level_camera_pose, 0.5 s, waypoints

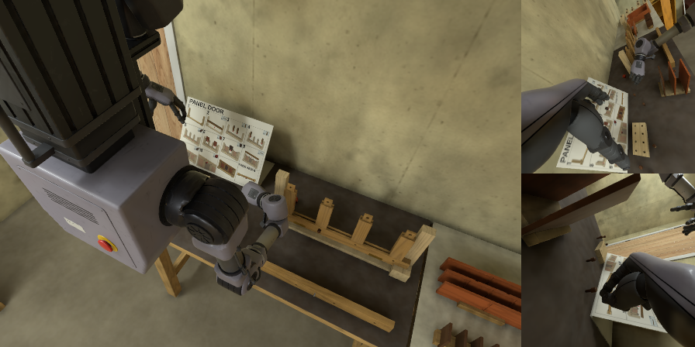R -16 1066 830, 4 77 63, -91 -24 35, 0, tips 12 43 124, 21 49 125, 5 43 68, -12 41 59, -27 39 54. L -319 767 943, -1 100 0, -100 -1 -5, 96, tips 15 12 123, 26 -105 124, 5 -106 125, -16 -106 122, -40 -102 103. Base. Camera 1141, 2 74 67, 100 -2 0
R496767458504577563409476535000t500500500i500500500m500500500r500500500l500500500 L420692486499600500400499495096t500500500i500500500m500500500r500500500l500500500 B500500500

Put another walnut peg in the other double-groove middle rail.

R488766469502578563413471539013t503483500i502516500m500500506r500499506l500499505
